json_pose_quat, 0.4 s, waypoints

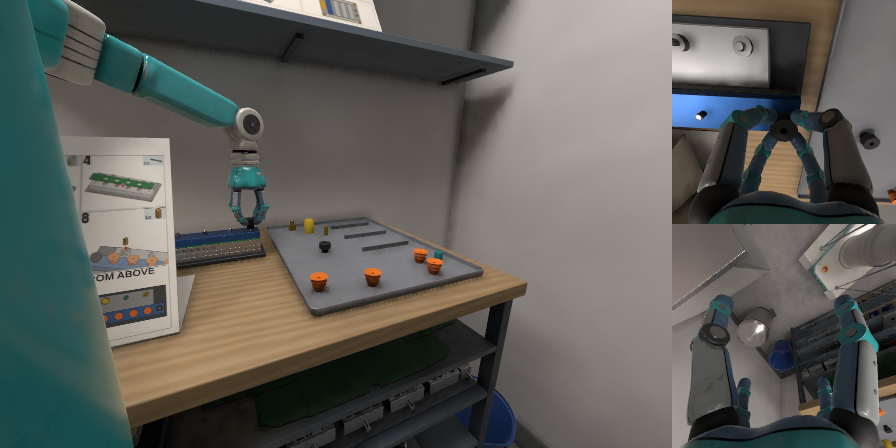R 447 -181 1045, 0 0 -100, 0 100 0, 126, tips 0 -73 123, 72 0 123, 0 72 123, -72 0 123. L 361 663 969, -1 0 -100, 85 52 -1, 24, tips 0 19 122, 19 0 122, 0 -18 122, -18 0 122. Base. Head 50 15. Camera 136 71 1118, 62 74 -26, 77 -64 0
{"right": {"position": [0.447, -0.181, 1.045], "rotation": [0.001, 0.000, -1.000, 0.000], "gripper": 0.126, "thumb": [0.000, -0.073, 0.123], "index": [0.072, 0.000, 0.123], "middle": [0.000, 0.072, 0.123], "ring": [-0.072, 0.000, 0.123]}, "left": {"position": [0.361, 0.663, 0.969], "rotation": [0.006, -0.490, -0.872, 0.001], "gripper": 0.024, "thumb": [0.000, 0.019, 0.122], "index": [0.019, 0.000, 0.122], "middle": [0.000, -0.018, 0.122], "ring": [-0.018, 0.000, 0.122]}, "base": [0.000, 0.000, 0.000], "head": [0.871, 0.262]}

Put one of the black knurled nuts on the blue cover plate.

{"right": {"position": [0.448, -0.180, 1.045]}, "left": {"position": [0.361, 0.662, 0.966], "rotation": [0.008, -0.535, -0.845, 0.003], "gripper": 0.022, "thumb": [0.000, 0.020, 0.122], "index": [0.020, 0.000, 0.122], "middle": [0.000, -0.019, 0.122], "ring": [-0.019, 0.000, 0.122]}, "head": [0.867, 0.261]}
